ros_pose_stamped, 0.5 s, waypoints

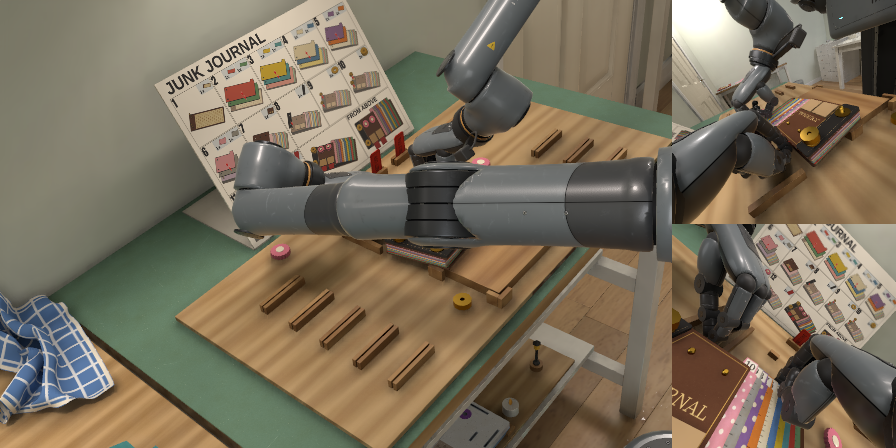R 557 -47 831, 7 -1 -100, 99 -14 7, 0, tips 24 44 81, 24 50 125, 6 43 75, -13 40 67. L 580 81 831, -36 -6 -93, 36 91 -20, 0, tips 22 -55 119, 25 -68 128, 6 -45 121, -13 -40 60. Base. Camera 58 866 1581, 49 -63 -61, -84 -52 -14
right_pose: {position: {x: 0.5569, y: -0.0471, z: 0.8305}, orientation: {x: 0.754, y: 0.656, z: 0.022, w: 0.029}}
right_gripper: {position: 0.0000}
right_thumb: {thumb_x: 0.0237, thumb_y: 0.0438, thumb_z: 0.0805}
right_index: {index_x: 0.0237, index_y: 0.0502, index_z: 0.1249}
right_middle: {middle_x: 0.0056, middle_y: 0.0435, middle_z: 0.0751}
right_ring: {ring_x: -0.0131, ring_y: 0.0400, ring_z: 0.0668}
left_pose: {position: {x: 0.5805, y: 0.0812, z: 0.8310}, orientation: {x: -0.200, y: -0.962, z: 0.068, w: 0.173}}
left_gripper: {position: 0.0000}
left_thumb: {thumb_x: 0.0215, thumb_y: -0.0548, thumb_z: 0.1186}
left_index: {index_x: 0.0253, index_y: -0.0675, index_z: 0.1278}
left_middle: {middle_x: 0.0056, middle_y: -0.0447, middle_z: 0.1210}
left_ring: {ring_x: -0.0133, ring_y: -0.0403, ring_z: 0.0597}
base: {forward: 0.0000, left: 0.0000, turn_left: 0.000}

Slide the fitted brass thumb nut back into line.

right_pose: {position: {x: 0.5503, y: -0.0461, z: 0.8299}, orientation: {x: 0.753, y: 0.657, z: 0.021, w: 0.028}}
right_thumb: {thumb_x: 0.0237, thumb_y: 0.0441, thumb_z: 0.0803}
right_index: {index_x: 0.0236, index_y: 0.0471, index_z: 0.1241}
right_middle: {middle_x: 0.0056, middle_y: 0.0435, middle_z: 0.0750}
right_ring: {ring_x: -0.0127, ring_y: 0.0400, ring_z: 0.0676}
left_pose: {position: {x: 0.5805, y: 0.0812, z: 0.8313}, orientation: {x: -0.200, y: -0.962, z: 0.068, w: 0.173}}
left_thumb: {thumb_x: 0.0195, thumb_y: -0.0614, thumb_z: 0.1155}
left_index: {index_x: 0.0232, index_y: -0.0436, index_z: 0.1208}
left_middle: {middle_x: 0.0056, middle_y: -0.0437, middle_z: 0.1202}
left_ring: {ring_x: -0.0133, ring_y: -0.0413, ring_z: 0.0577}
